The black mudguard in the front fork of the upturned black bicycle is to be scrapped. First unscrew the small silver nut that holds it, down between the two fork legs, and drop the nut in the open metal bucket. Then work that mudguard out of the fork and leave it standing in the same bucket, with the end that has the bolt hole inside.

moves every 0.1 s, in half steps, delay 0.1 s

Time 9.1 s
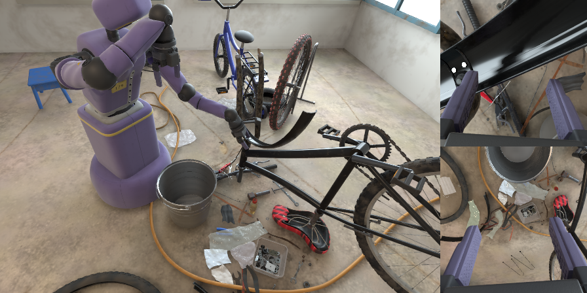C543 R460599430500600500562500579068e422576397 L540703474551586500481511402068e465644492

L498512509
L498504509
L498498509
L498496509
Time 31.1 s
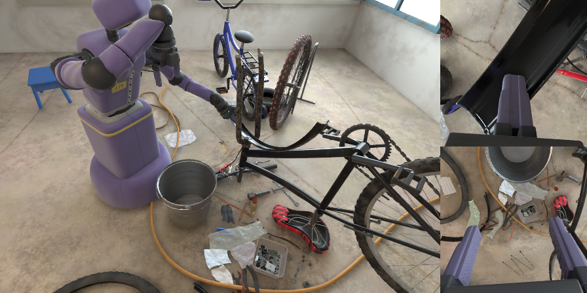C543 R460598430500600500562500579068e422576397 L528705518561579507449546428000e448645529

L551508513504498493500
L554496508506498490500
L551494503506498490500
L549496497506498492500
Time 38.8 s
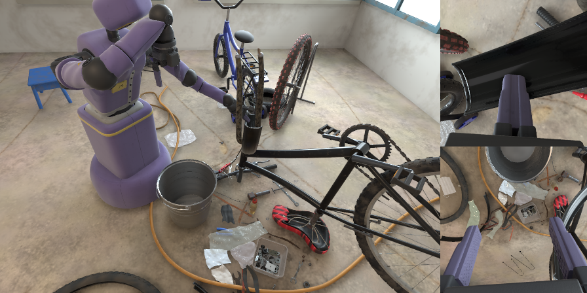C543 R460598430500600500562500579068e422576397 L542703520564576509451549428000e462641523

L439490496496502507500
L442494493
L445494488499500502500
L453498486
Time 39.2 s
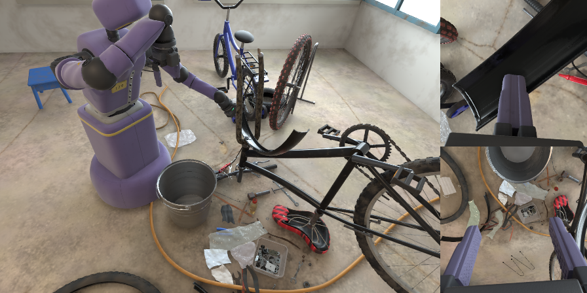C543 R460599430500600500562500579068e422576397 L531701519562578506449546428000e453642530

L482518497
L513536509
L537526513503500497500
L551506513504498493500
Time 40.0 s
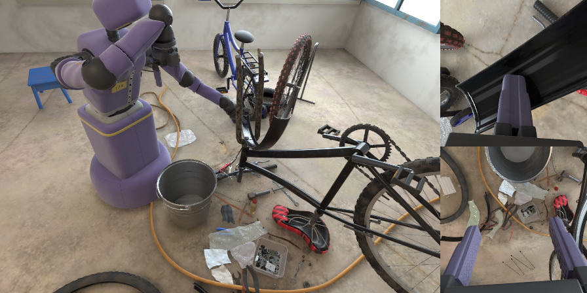C543 R460599430500600500562500579068e422576397 L544707521567573511454553429000e464641517

L515478496500500500500
L482466501496502507500
L455472502492502510500
L440482500493502512500
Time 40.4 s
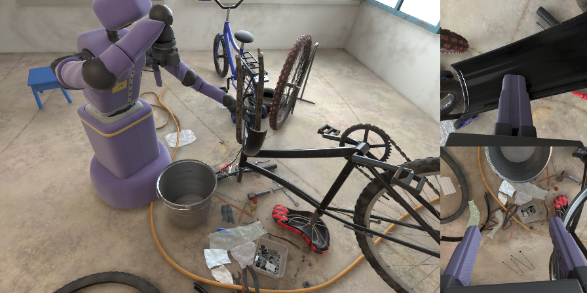C543 R460599430500600500562500579068e422576397 L544703520565575509452551428000e464640520

L439490496496502507500
L442492493497502503500
L445494488499500502500
L451494487
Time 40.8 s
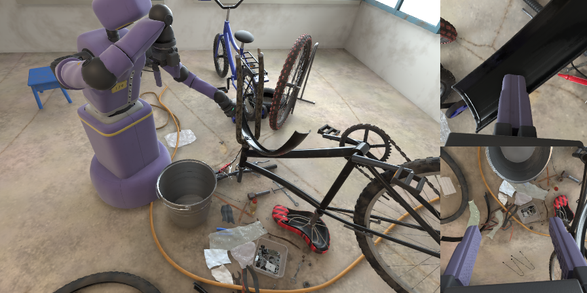C543 R460599430500600500562500579068e422576397 L530701518561579506448546427000e451641532

L470496489
L489498497
L496498499
hold
L498502501
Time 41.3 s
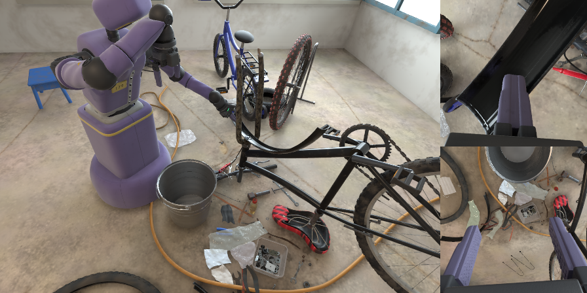C543 R460599430500600500562500579068e422576397 L526701517561579506449546427000e448642533

L508520506
L522536511
L539526514503500495500
L553506512504498493500
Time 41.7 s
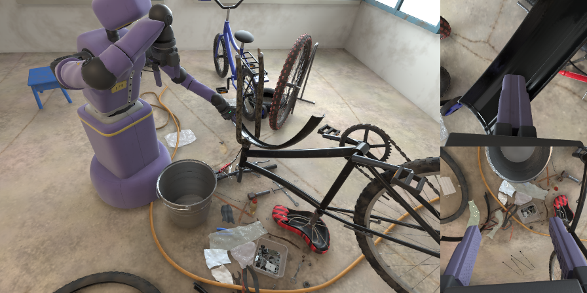C543 R460599430500600500562500579068e422576397 L530706519561579507449546428000e451643530

L556496508506498490500
L552496502506498490500
L551496496506498490500
L544492494504498493500
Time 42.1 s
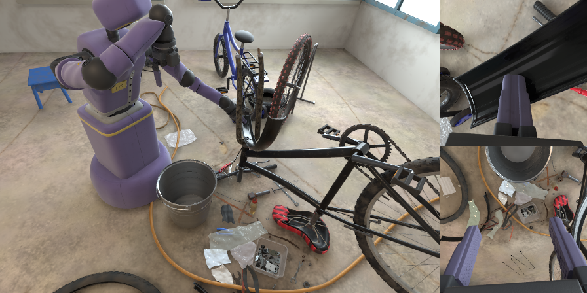C543 R460599430500600500562500579068e422576397 L544707520567573511453553429000e465641517

L516478498500500500500
L482466501496502507500
L455472502492502510500
L440482500492502510500
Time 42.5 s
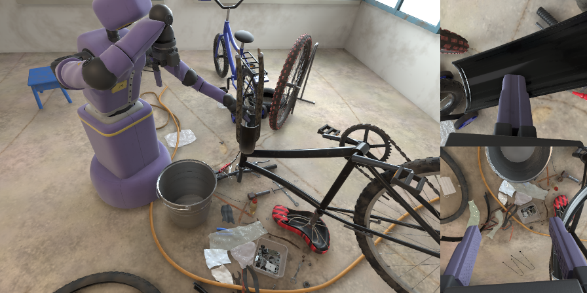C543 R460598430500600500562500579068e422576397 L542702520564576508451549428000e462640524

L437490498496502507500
L442492493
L445494488499500502500
L453498486
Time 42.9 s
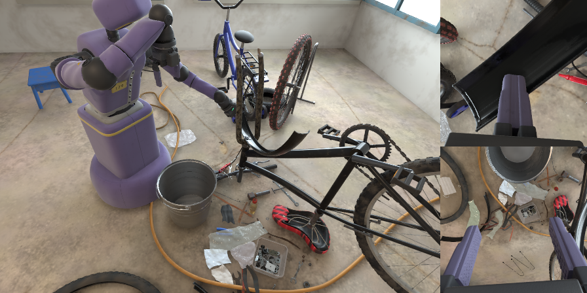C543 R460599430500600500562500579068e422576397 L531701519562578506449546428000e454641531

L482518497
L513536509
L537526515503500497500
L553506512504498493500
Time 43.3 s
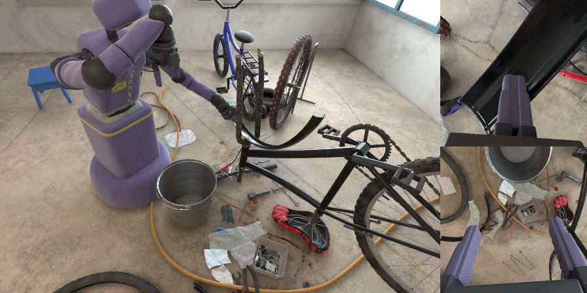C543 R460599430500600500562500579068e422576397 L531707520562578507449547428000e454642528

L556496508506498490500
L552496502506498490500
L551496496506498490500
L546492494504498493500
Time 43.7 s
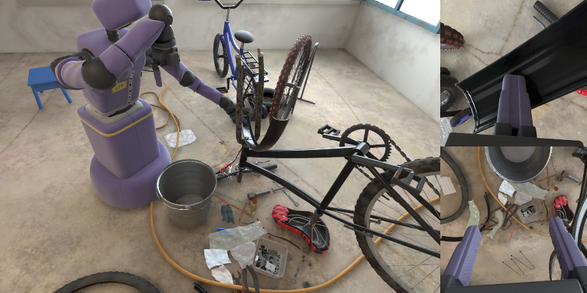C543 R460599430500600500562500579068e422576397 L542707521566574510453552429000e462642521

L515480496500500500500
L482466501496502507500
L453470502492502510500
L438482500492502510500
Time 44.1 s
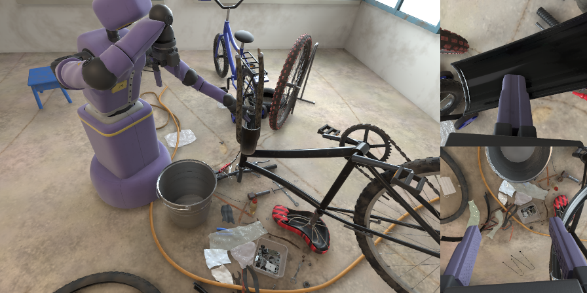C543 R460599430500600500562500579068e422576397 L544703520565575509452550428000e465640520

L439490496496502507500
L442492493
L445494488499500502500
L451498487
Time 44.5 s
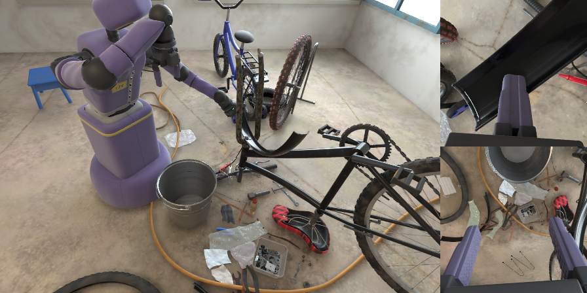C543 R460599430500600500562500579068e422576397 L530701518561579506449546427000e452641532

L481518497
L513536509
L539528514503500495500
L553508512504498493500
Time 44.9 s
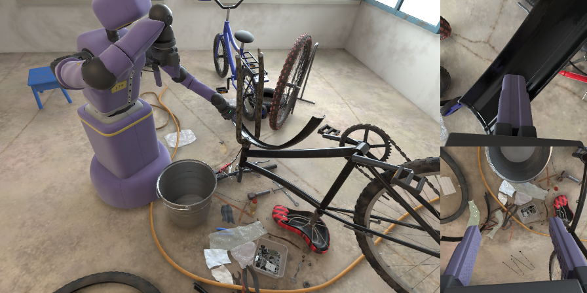C543 R460599430500600500562500579068e422576397 L530706519561579506449546428000e452642530

L554498508506498492500
L552496502506498490500
L551494496506498490500
L546492494504498493500
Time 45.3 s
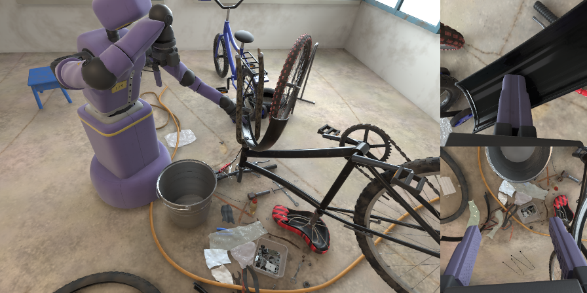C543 R460599430500600500562500579068e422576397 L543707521566574510453552429000e462642521

L515480496500500500500
L482466501496502507500
L453470502492502510500
L438482500492502510500
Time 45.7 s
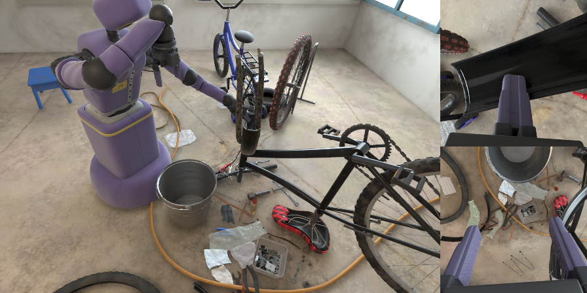C543 R460599430500600500562500579068e422576397 L544703520565575509452550429000e465640520

L437490497496502507500
L444492492497500505500
L445494488499500502500
L451498487
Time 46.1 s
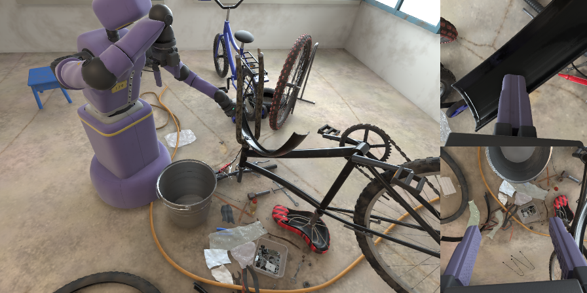C543 R460599430500600500562500579068e422576397 L530701518561579506449546427000e452640533

L481518497
L515536508
L539528514503500495500
L551508513504498493500
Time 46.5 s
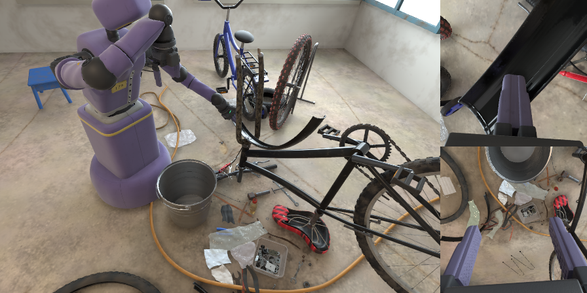C543 R460599430500600500562500579068e422576397 L532706520562578507449547428000e454642529

L554498508504498493500
L552496502506498490500
L553494496506498490500
L545492492504498493500
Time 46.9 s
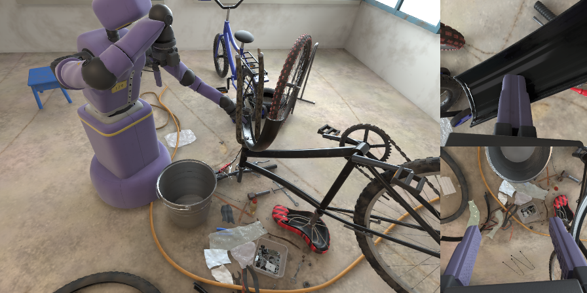C543 R460599430500600500562500579068e422576397 L542707521566574510453552429000e462641522

L515478496500500500500
L481468499496502507500
L453472502492502510500
L438482502492502510500
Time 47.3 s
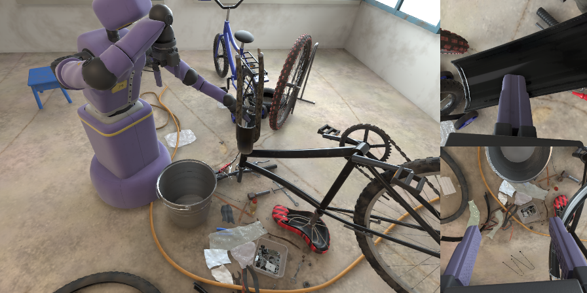C543 R460599430500600500562500579068e422576397 L544703520565575509452550428000e465640520

L437490498496502507500
L442492493497500505500
L444494486
L450494485
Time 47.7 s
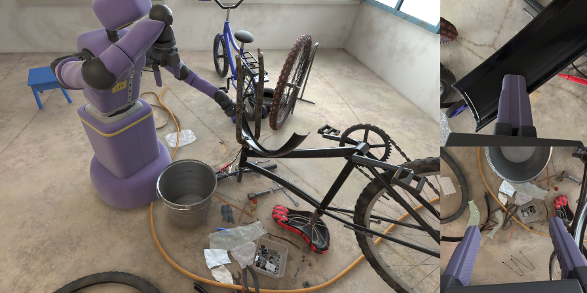C543 R460599430500600500562500579068e422576397 L530701518561579506449546427000e452640533

L468496490
hold
hold
L508520506
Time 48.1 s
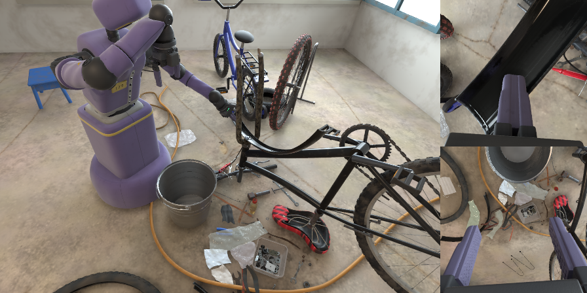C543 R460599430500600500562500579068e422576397 L526700517561579506449546427000e449640534

L522538513502500499500
L539526514503500495500
L553506512504500493500
L556498509506498492500
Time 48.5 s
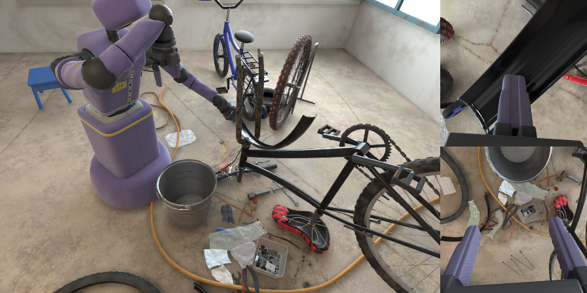C543 R460599430500600500562500579068e422576397 L535706520563577508450548428000e457641527

L555496504506498490500
L551496496506498490500
L546492494504498493500
L517478495500500500500
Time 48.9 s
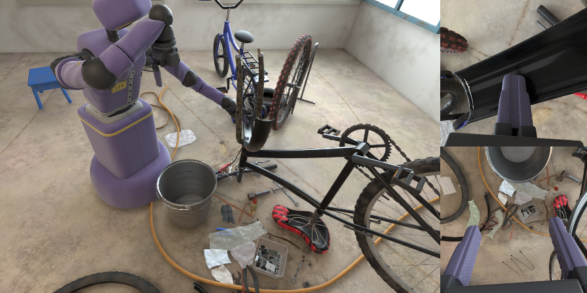C543 R460599430500600500562500579068e422576397 L545707520567573511454553429000e465641519

L481468499496500507500
L453472502492502510500
L438482502492502510500
L437490498496502507500
